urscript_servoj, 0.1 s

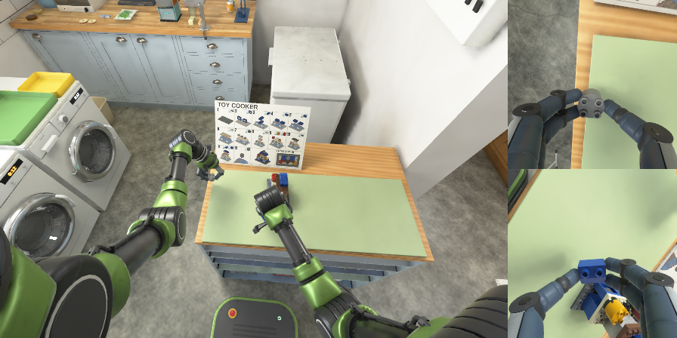R joints -32 2 94 -10 -108 -13, 464 -9 77, 40 22 -89, 61 66 44, 28, tips 0 -23 145, 12 22 146, -12 22 147. L joints 9 28 57 39 -92 81, 625 241 80, 0 0 -100, 3 -100 0, 24, tips 0 21 145, 12 -21 146, -12 -19 146. Torso joints 820. Base. Camera 105 7 934, 56 5 -83, 9 -100 0
servoj([-0.5579, 0.0356, 1.6426, -0.1807, -1.8866, -0.2195]) # right
rq_move(199) # right
set_thumb([0.000, -0.023, 0.145]) # right
set_index([0.012, 0.022, 0.146]) # right
set_middle([-0.012, 0.022, 0.147]) # right
servoj([0.1627, 0.4915, 1.0017, 0.6857, -1.5974, 1.4168]) # left
rq_move(207) # left
set_thumb([0.000, 0.021, 0.145]) # left
set_index([0.012, -0.021, 0.146]) # left
set_middle([-0.012, -0.019, 0.146]) # left
set_torso([0.820])
set_base([0.000, 0.000, 0.0000])

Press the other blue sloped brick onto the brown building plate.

servoj([-0.5173, 0.0087, 1.6923, -0.0668, -1.8983, -0.0696]) # right
rq_move(229) # right
set_thumb([0.000, -0.017, 0.144]) # right
set_index([0.012, 0.018, 0.145]) # right
set_middle([-0.012, 0.016, 0.145]) # right
rq_move(236) # left
set_thumb([0.000, 0.014, 0.143]) # left
set_index([0.012, -0.013, 0.144]) # left
set_middle([-0.012, -0.014, 0.145]) # left
